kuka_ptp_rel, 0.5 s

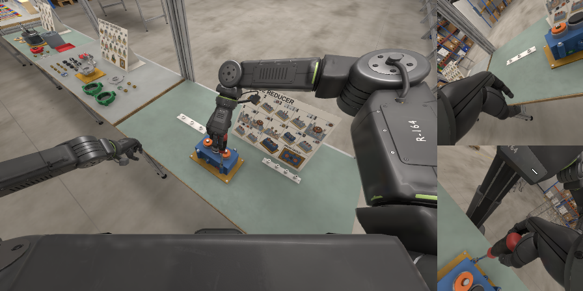R joints 99 20 -107 89 137 -78 -98, 415 -8 1149, -1 1 -100, -91 42 1, 28, tips 13 18 104, 20 60 105, 5 59 105, -8 34 55, -18 33 50. L joints 44 87 -71 127 42 -42 50, 422 325 1042, 0 0 -100, -99 17 0, 10, tips 13 -24 105, 13 -56 106, 5 -37 62, -9 -34 55, -18 -33 50. Torso joints 893. Base. Head 0 56. Camera 126 3 1551, 56 0 -83, 0 -100 0

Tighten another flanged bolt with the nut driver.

R: PTP_REL {A1 5.75, A2 8.20, A3 -6.50, A4 11.69, A5 1.42, A6 23.03, A7 24.00}
R: GRIP(8.8)
R: SET_thumb({thumb_x 1.5, thumb_y 19.8, thumb_z -6.2})
R: SET_index({index_x -0.9, index_y -9.7, index_z -2.3})
R: SET_middle({middle_x -0.5, middle_y -9.3, middle_z -3.2})
R: SET_ring({ring_x 0.0, ring_y 0.0, ring_z -1.5})
R: SET_little({little_x -0.2, little_y 0.0, little_z -1.5})
L: PTP_REL {A1 0.12, A2 0.03, A3 0.09, A4 0.11, A5 0.21, A6 -0.18, A7 -0.11}
L: GRIP(9.6)
SET_torso({t1 -1.1})
